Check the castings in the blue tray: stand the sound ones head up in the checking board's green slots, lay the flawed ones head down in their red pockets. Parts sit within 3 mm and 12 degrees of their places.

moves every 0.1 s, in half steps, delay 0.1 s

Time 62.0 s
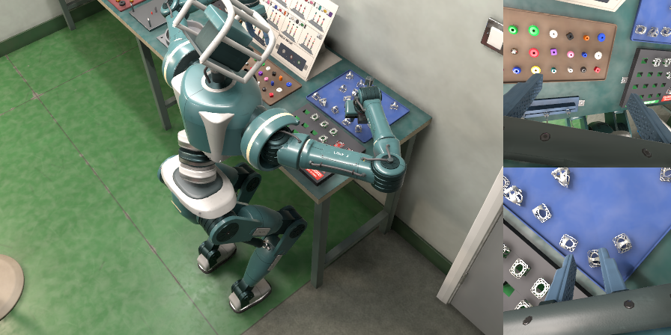C551 R571821554501591543600502494030e571768456 L490786626521594472549466420110e413770652

hold
hold
hold
hold
R499516497500498500500
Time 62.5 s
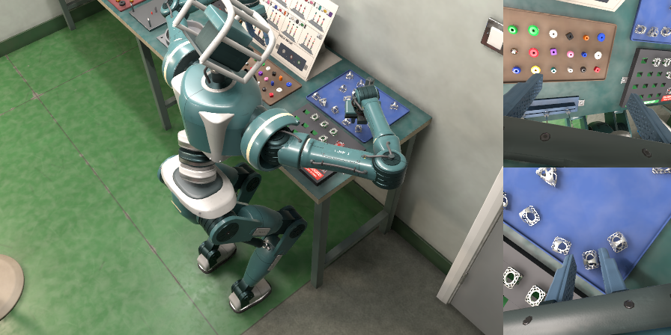C551 R572823555504591540599500489030e572768458 L490786626521594472549465420110e413770652

R500532496
R499536497
R500528500
R500518500
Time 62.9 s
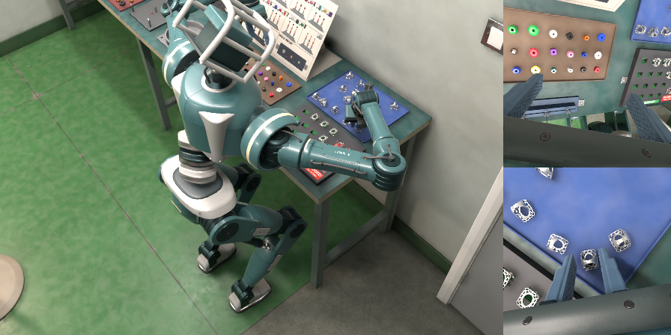C551 R572828554504591540600500490030e572770458 L490786626521594472549465420110e413770652

R500510500501500498486
hold
hold
hold
